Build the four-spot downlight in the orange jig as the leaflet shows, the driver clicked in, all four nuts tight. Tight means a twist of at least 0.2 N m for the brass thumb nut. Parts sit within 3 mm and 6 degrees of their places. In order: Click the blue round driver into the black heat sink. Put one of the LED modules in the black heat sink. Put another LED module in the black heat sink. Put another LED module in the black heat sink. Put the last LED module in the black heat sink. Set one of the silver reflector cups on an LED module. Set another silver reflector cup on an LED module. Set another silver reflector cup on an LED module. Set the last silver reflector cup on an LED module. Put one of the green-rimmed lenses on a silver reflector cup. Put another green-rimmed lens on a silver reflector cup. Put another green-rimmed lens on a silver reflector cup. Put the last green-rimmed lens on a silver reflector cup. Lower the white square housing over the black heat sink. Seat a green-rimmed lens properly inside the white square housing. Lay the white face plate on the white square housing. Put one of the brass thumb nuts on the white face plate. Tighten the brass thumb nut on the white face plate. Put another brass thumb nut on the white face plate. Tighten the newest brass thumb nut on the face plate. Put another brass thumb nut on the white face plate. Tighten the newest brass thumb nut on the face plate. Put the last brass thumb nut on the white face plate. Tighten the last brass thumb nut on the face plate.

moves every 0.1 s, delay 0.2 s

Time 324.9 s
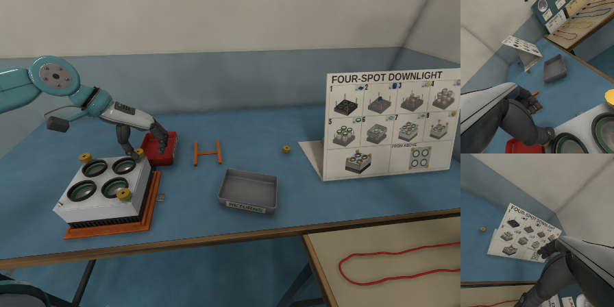C541 R588528300500600500547500588096t515488623i521606624m504606625e616511225 L447581343500600499406500467047t521483624i521421626m504421625e377537284

L507500515t493500499
L513500510t495497500
L517499504t497493500
L518499498t500490500
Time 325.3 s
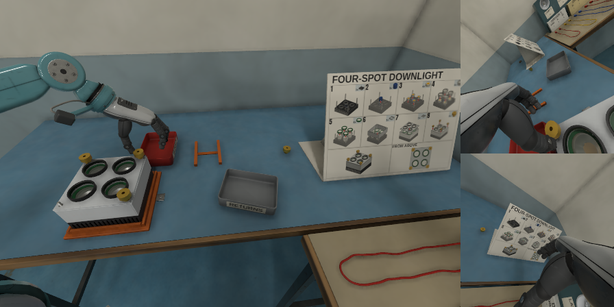C541 R589528300500600500547500588096t515488623i521606624m504606625e617511225 L447581349500600499406500467059t514495624i521421626m504421625e379539288

L514499491t504489500
L508499485t507490500
L500500483t508494501
L492500484t507499501
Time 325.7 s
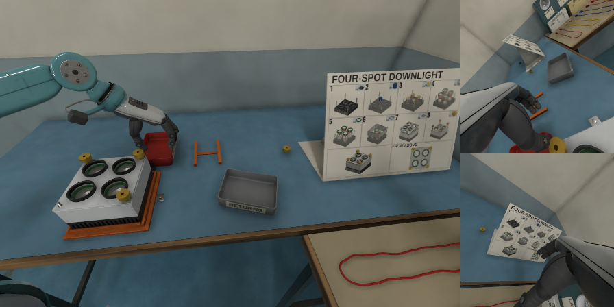C541 R588528300500600500547501588096t515488623i521606624m504606625e616511225 L453581348500600500406500467048t508485623i521421626m504421625e381540291

L486500490t503503501
L482501496e493498486
L479501500t499509501
L478501503t496510500
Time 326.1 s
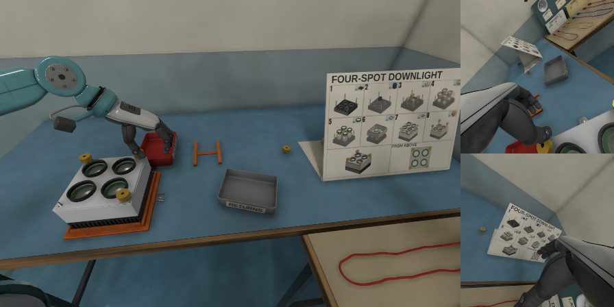C541 R588528300500600500547500588096t515488623i521606624m504606625e616511225 L450581342500600500406500467042t518478624i521421626m504421625e378538286

L481502504t495509500
L487502503t497502500
L493502502t499499500
Lt500497500
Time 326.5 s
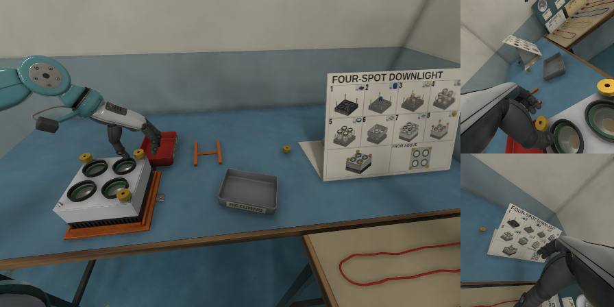C541 R588528300500600500547500588096t515488623i521606624m504606625e616511225 L442581343500600500406500467052t515489625i521421626m504421625e376537281

hold
hold
L507499502
L513498504
L513498509
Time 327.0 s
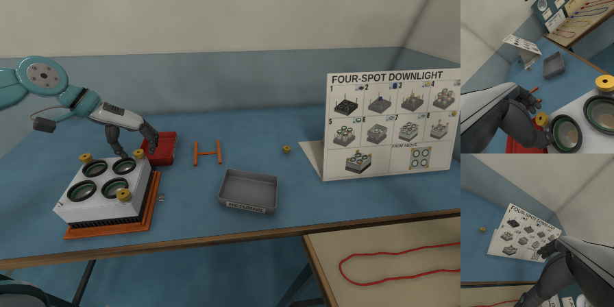C541 R588528300500600500547500588096t515488623i521606624m504606625e616511225 L441582343500600500406500467050t515486625i521421626m504421625e376537281

L509499514
L510500514
L514500510
L517499504t500493500
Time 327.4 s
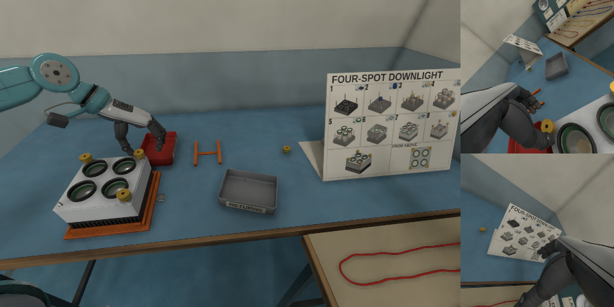C541 R589528300500600500547500588096t515488623i521606624m504606625e617511225 L446581348500600499406500467054t515490625i521421626m504421625e379539288

L518499497t502492500
L515500490t505491500
L509500485
L500501483t507498500
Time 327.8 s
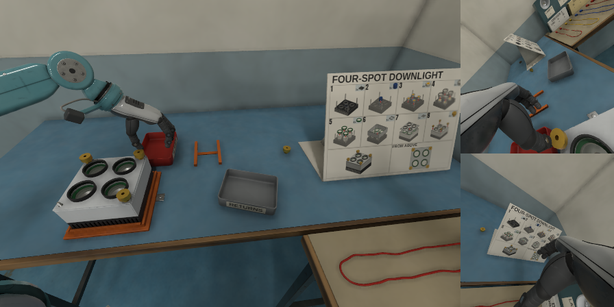C541 R588528300500600500547500588096t515488623i521606624m504606625e616511225 L451581349500600500406500467051t510488624i521421626m504421625e381540291

L492501486t503501500
L487501491t501504500
L483500496t499505500
L482500502t497507500
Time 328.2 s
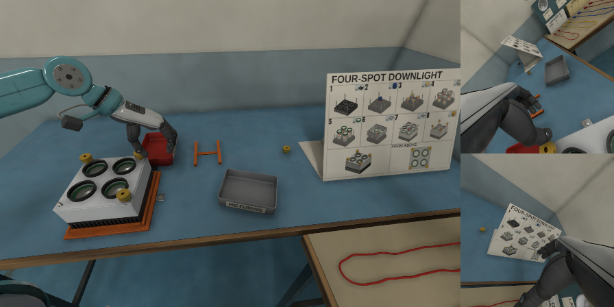C541 R588528300500600500547500588096t515488623i521606624m504606625e616511225 L452581343500600500406500467044t517480624i521421626m504421625e378539287

L483501509t495508500
L490501515t494507500
L499500519t494503500
L509499516t499499500
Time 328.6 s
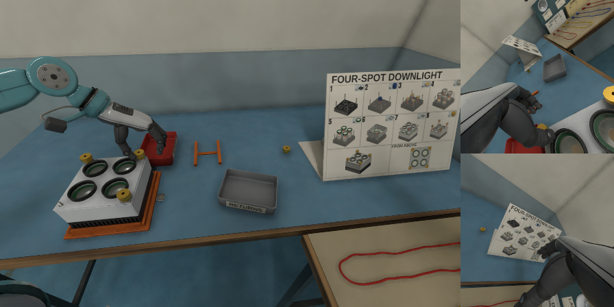C541 R588528300500600500547500588096t515488623i521606624m504606625e616511225 L445581343500600500406500466050t519486624i521421626m504421625e377538283

L514499511
L517499504t502497500
L518499497t502496500
L515499489t504496501
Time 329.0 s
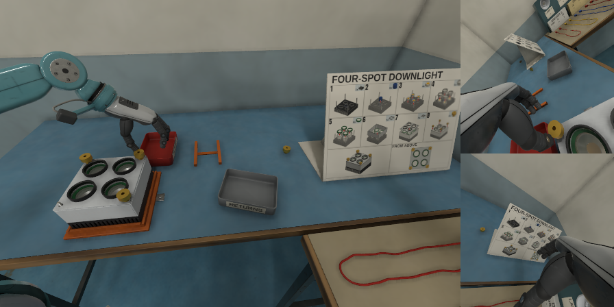C541 R589528300500600500547500588096t515488623i521606624m504606625e616511225 L448581350500600499406500467052t513489624i521421626m504421625e380540291

L509499483t505496501
L500500481t507499501
L491500483t504501500
L485501488t501503500
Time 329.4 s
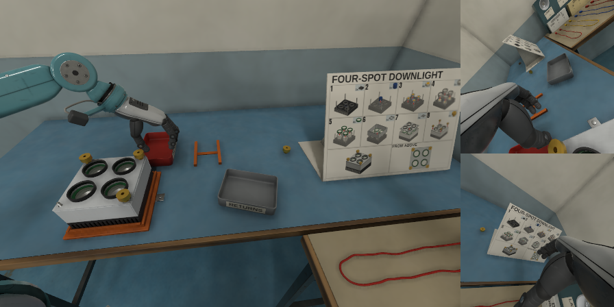C541 R588528300500600500547500588096t515488623i521606624m504606625e616511225 L453581346500600500406500467047t513483624i521421626m504421625e380540291

L481501494t499503500
L480501501t497504500
L482500505t498502500e496501492
L485500505
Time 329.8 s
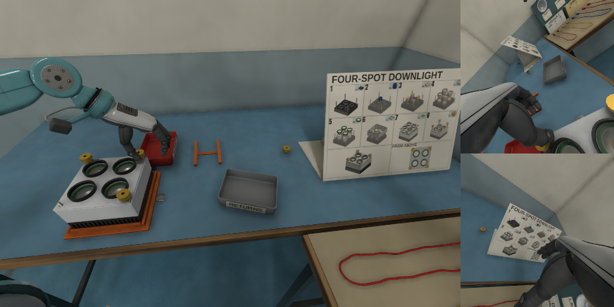C541 R588528300500600500547500588096t515488623i521606624m504606625e616511225 L448581341500600500406500467048t517484625i521421626m504421625e377537283

L488500504
L493501502
hold
hold
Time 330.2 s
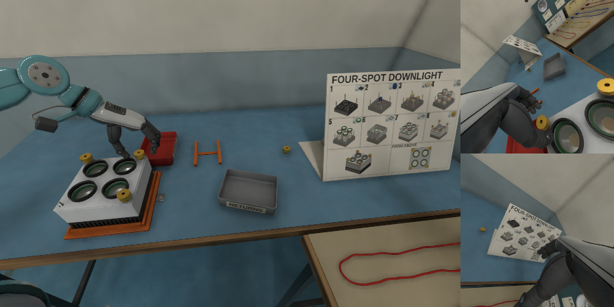C541 R589528300500600500547500588096t515488623i521606624m504606625e616511225 L441581343500600500406500467050t516486625i521421626m504421625e376537281

hold
L500500500500493500500t500499500i500501500
L500500500500485500500t500494500i500504500m500502500
L500499500500481500500t499497500i500502500
L500499500500481500500t500496500i500502500
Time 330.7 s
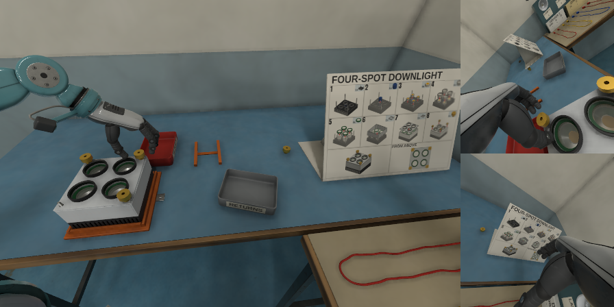C541 R589528300500600500547500588096t515488623i521606624m504606625e616511225 L441581343500600499407500463049t516486625i521421626m504421625e375537280

L499500500501482500500t500491498i500506499m501504499
L500500500501482500500t500499500i500501500m500502500
L500499499500482500500m500501500
L500499499500482500500
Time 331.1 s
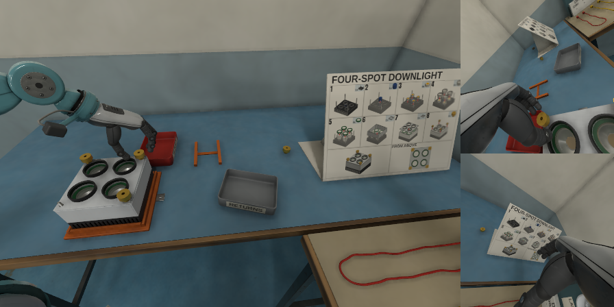C541 R589528300500600500547500588096t515488623i521606624m504606625e616511225 L441581343500600500420500440040t515480624i521425625m504424625e374535276

L500499500500481500500t500502500
L500500500500481500500
L500501500500482500500
L500501500500482500500e501504504
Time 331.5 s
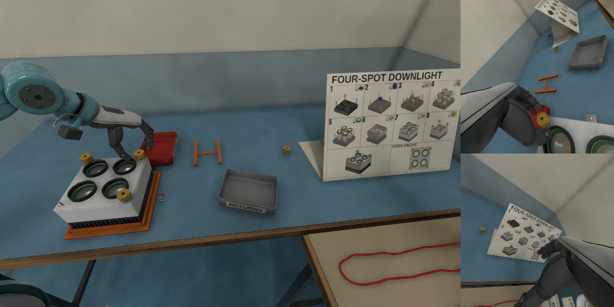C541 R589528300500600500547500588096t515488623i521606624m504606625e616511225 L441581343500600500442500418041t515481625i521425626m504425625e374533274

L500500500500482500500
L500499500500482500500
L500499500500481500500
L500500500500481500500
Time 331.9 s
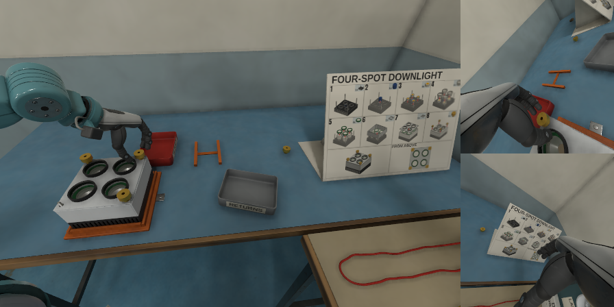C541 R589528300500600500547500588096t515488623i521606624m504606625e616511225 L441581343500600500462500407041t515481624i521425626m504425625e374534275

L500500500500482500500
L500500500500482500500
L500500499500482500500
L500500499500483500500
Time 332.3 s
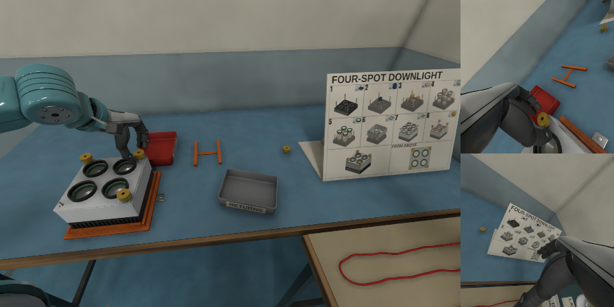C541 R589528300500600500547500588096t515488623i521606624m504606625e616511225 L441581343500600500489500401041t515481624i521425626m504425625e375535280

L500500500500489500500
L500501500
L499501500
hold
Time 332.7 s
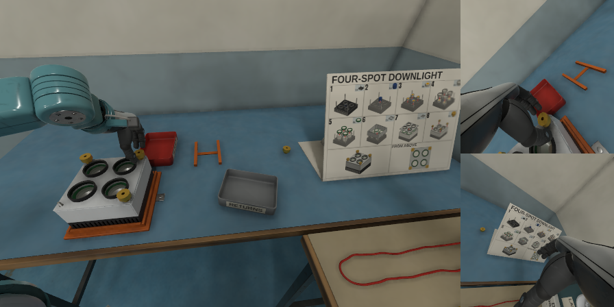C541 R589528300500600500547500588096t515488623i521606624m504606625e616511225 L441581343501600500511500401041t515481624i521425626m504425625e377537285

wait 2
L501501500t500495500i500505500m500505500
L502501500
Lt500495500i500506500m500505500
Lt500496500i500506500m500505500
